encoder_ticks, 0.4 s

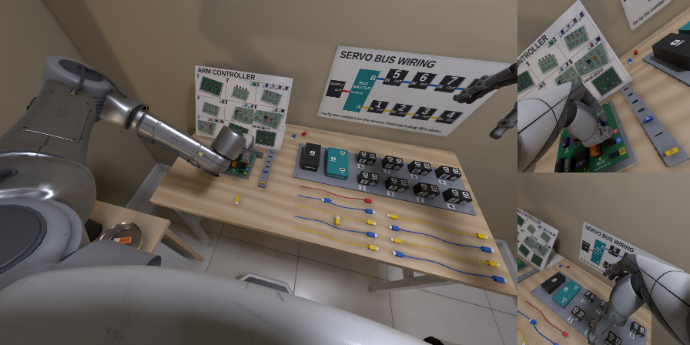R joints 54 94 -43 98 -71 57 -166, 584 -366 390, -5 29 -96, 99 17 0, 104, tips 9 -10 133, 25 112 135, 6 113 135, -11 113 131. L joints 72 57 -108 122 17 -65 114, 587 179 70, 4 0 -100, -100 -5 -4, 4, tips 16 -36 134, 17 -65 135, 7 -48 70, -11 -45 63. Torso joints 765. Base. Head 14 54. Camera 125 17 653, 56 14 -82, 25 -97 0
2663,3115,1557,3158,1239,2701,155,104,9,-10,133,25,112,135,6,113,135,-11,113,131,2862,2699,819,3435,2244,1309,3343,4,16,-36,134,17,-65,135,7,-48,70,-11,-45,63,765,0,0,2048,2211,2667

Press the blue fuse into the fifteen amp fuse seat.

2663,3115,1557,3159,1238,2701,156,104,9,-10,133,25,112,135,7,113,135,-11,113,131,2867,2608,828,3446,2244,1212,3383,4,17,-36,134,17,-65,135,7,-48,76,-11,-44,71,765,0,0,2048,2212,2666
